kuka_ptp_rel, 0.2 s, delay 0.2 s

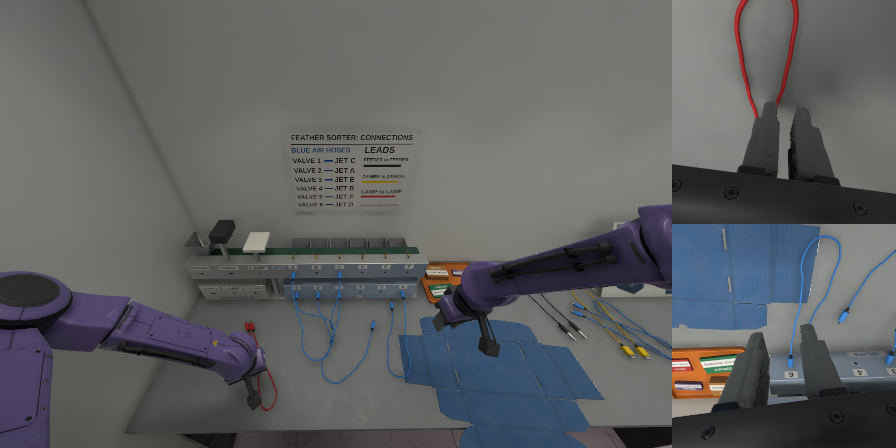R joints 158 12 -3 129 -16 -23 7, 426 -274 243, 17 3 -99, -18 98 0, 30. L joints 107 42 27 122 -110 -52 128, 381 239 46, 16 7 -99, -38 93 1, 14. Torso joints 837. Base. Head 0 38. Camera 136 0 785, 79 0 -62, 0 -100 0

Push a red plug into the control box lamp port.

L: PTP_REL {A1 -0.77, A2 -0.36, A3 0.22, A4 -0.49, A5 -0.47, A6 0.15, A7 0.40}
